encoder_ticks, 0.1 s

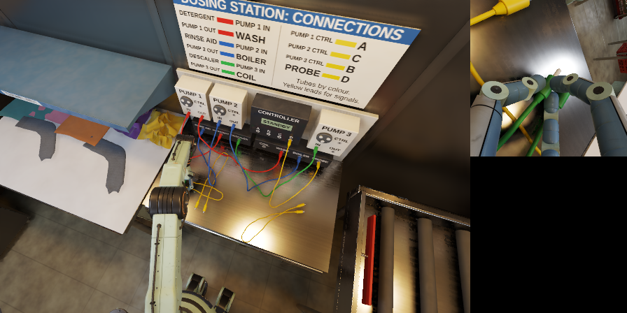R joints -24 59 56 8 102 -106, 413 246 918, -70 -11 -71, -49 80 36, 10, tips 0 -13 146, 9 5 144, -12 11 146. Torso joints 280. Base. Camera 199 -141 1909, 44 20 -88, 38 -93 -2
1773,2717,2684,2144,3206,847,10,0,-13,146,9,5,144,-12,11,146,280,0,0,2048

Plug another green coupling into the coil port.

1772,2718,2686,2144,3204,848,0,0,-7,144,5,3,142,-5,2,142,280,0,0,2048
